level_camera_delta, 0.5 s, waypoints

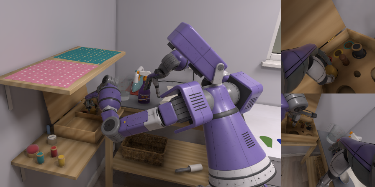R 91 493 1174, 0 100 0, -58 0 81, 96, tips 15 -12 123, 21 106 124, 4 106 125, -13 107 122. L -238 626 1187, -4 100 1, 95 5 -32, 28, tips 15 -24 124, 24 -67 125, 6 -67 125, -10 -42 56. Base. Camera 676, 2 40 92, 100 -6 0

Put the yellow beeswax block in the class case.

L499505501500500500485t501490498i499505499m500505498r500500500 B500500500
